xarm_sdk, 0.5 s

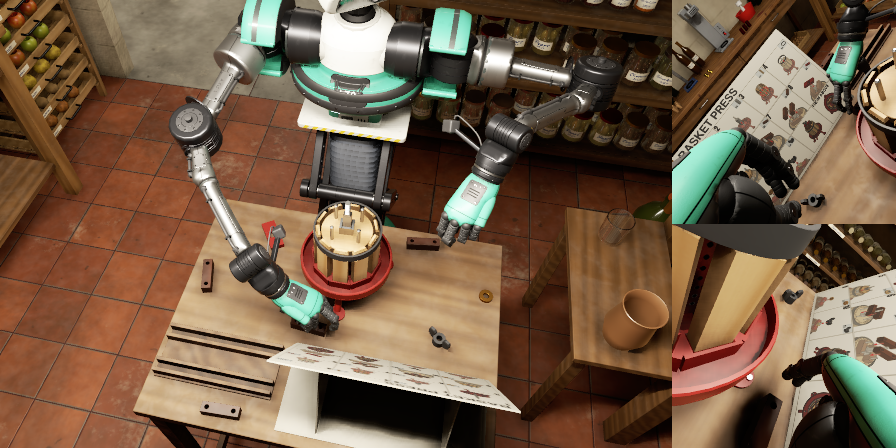R 555 6 60, -1 0 -100, 8 100 0, 96, tips 15 -11 123, 24 104 125, 7 105 125, -10 40 66, -21 39 59. L 424 270 274, 0 0 -100, -91 42 0, 9, tips 15 -35 124, 24 -58 126, 7 -58 125, -10 -40 66, -21 -39 60. Base. Camera 1075 179 1146, -58 -12 -81, -21 98 0
right.set_servo_cartesian([555.3, 5.6, 59.6, -179.7, -0.5, 175.2])
right.set_gripper_position(850)
right.move_thumb(15.2, -10.5, 123.5)
right.move_index(23.6, 103.6, 125.0)
right.move_middle(6.6, 104.6, 125.3)
right.move_ring(-9.8, 39.9, 65.9)
right.move_little(-20.9, 39.4, 59.3)
left.set_servo_cartesian([424.0, 270.3, 273.9, -179.7, 0.1, -114.9])
left.set_gripper_position(76)
left.move_thumb(15.0, -34.8, 124.5)
left.move_index(24.1, -58.3, 125.5)
left.move_middle(6.7, -58.3, 124.8)
left.move_ring(-10.0, -40.1, 66.0)
left.move_little(-21.5, -38.7, 59.6)
base.move(0.0, 0.0, 0.0)

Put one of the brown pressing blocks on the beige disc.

right.set_servo_cartesian([555.6, 4.9, 51.5, -179.7, -0.1, 175.2])
right.move_thumb(15.2, -6.1, 124.2)
right.move_index(23.5, 100.3, 125.2)
right.move_middle(6.6, 102.2, 125.3)
right.move_ring(-9.9, 40.0, 65.6)
right.move_little(-21.5, 38.6, 58.9)
left.set_servo_cartesian([423.6, 270.5, 274.4, -179.7, 0.1, -114.9])
left.set_gripper_position(75)
left.move_thumb(15.7, -34.2, 124.5)
left.move_ring(-10.2, -40.1, 65.3)
left.move_little(-21.0, -38.8, 59.5)
base.move(0.2, 0.0, 0.0)
